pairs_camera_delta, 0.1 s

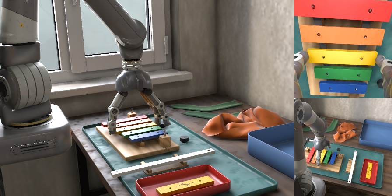R -36 80 1197, 5 97 26, 92 -15 37, 132, tips 0 -80 177, 30 106 172, 0 76 180, -30 95 176. Camera 1197, -5 -97 -25

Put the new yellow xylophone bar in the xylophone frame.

position x=+0 y=+0 z=+0 grip=+2 thumb thumb_x=+0 thumb_y=-2 thumb_z=+0 index index_x=+0 index_y=+1 index_z=+0 middle middle_x=+0 middle_y=+2 middle_z=+0 ring ring_x=+0 ring_y=+0 ring_z=+0
